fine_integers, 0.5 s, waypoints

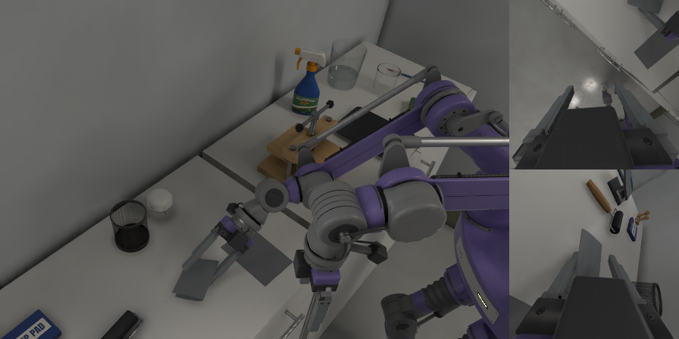R 726 23 37, 68 46 -57, 71 -22 67, 56. L 533 201 215, 0 0 -100, 0 -100 0, 80. Camera 724 610 952, -12 -70 -70, -99 9 8
72559,2298,3687,18899,18460,13673,5595,53321,20066,21500,31414,11,8,8000

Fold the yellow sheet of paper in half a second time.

70053,3111,5178,24808,18726,11528,7707,53311,20061,21499,31414,11,9,8000
